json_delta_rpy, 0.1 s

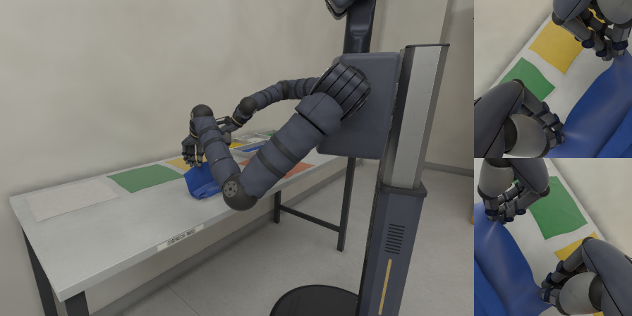R 514 -61 915, 0 0 -100, 98 18 0, 0, tips 15 39 125, 20 51 126, 4 48 125, -13 47 122, -28 49 109. L 553 62 903, 0 0 -100, -77 64 0, 0, tips 14 -39 125, 20 -51 126, 3 -47 126, -13 -47 121, -28 -49 110. Base. Camera 31 875 1211, 39 -87 -29, -91 -41 0

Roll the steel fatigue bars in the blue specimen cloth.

{"right": {"position": {"x": -2.4, "y": 0.9, "z": 2.7}, "grip": 0.01}, "left": {"position": {"x": -2.4, "y": 0.5, "z": 2.0}}}
